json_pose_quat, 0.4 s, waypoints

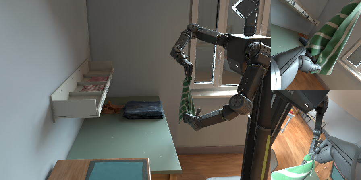R 398 -56 453, -13 24 -96, -45 85 27, 0, tips 14 34 105, 14 45 106, 2 41 105, -11 39 102, -23 39 91. L 388 -6 176, -52 -81 -26, -84 54 -1, 0, tips 12 -33 106, 14 -44 106, 4 -43 106, -10 -39 103, -24 -40 92. Base. Camera 767 1520 867, 0 -95 -31, -100 1 -2
{"right": {"position": [0.398, -0.056, 0.453], "rotation": [0.035, 0.237, -0.962, -0.131], "gripper": 0.000, "thumb": [0.014, 0.034, 0.105], "index": [0.014, 0.045, 0.106], "middle": [0.002, 0.041, 0.105], "ring": [-0.011, 0.039, 0.102], "little": [-0.023, 0.039, 0.091]}, "left": {"position": [0.388, -0.006, 0.176], "rotation": [0.532, 0.379, -0.699, 0.292], "gripper": 0.000, "thumb": [0.012, -0.033, 0.106], "index": [0.014, -0.044, 0.106], "middle": [0.004, -0.043, 0.106], "ring": [-0.010, -0.039, 0.103], "little": [-0.024, -0.040, 0.092]}, "base": [0.000, 0.000, 0.000]}

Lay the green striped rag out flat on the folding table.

{"right": {"position": [0.405, -0.066, 0.449], "rotation": [0.014, 0.104, -0.986, -0.132], "thumb": [0.015, 0.057, 0.094], "index": [0.017, 0.031, 0.101], "middle": [0.004, 0.036, 0.102]}, "left": {"position": [0.398, 0.023, 0.189], "rotation": [0.470, 0.462, -0.682, 0.317], "thumb": [0.016, -0.060, 0.095], "index": [0.016, -0.031, 0.100], "middle": [0.004, -0.036, 0.103], "little": [-0.023, -0.040, 0.092]}}
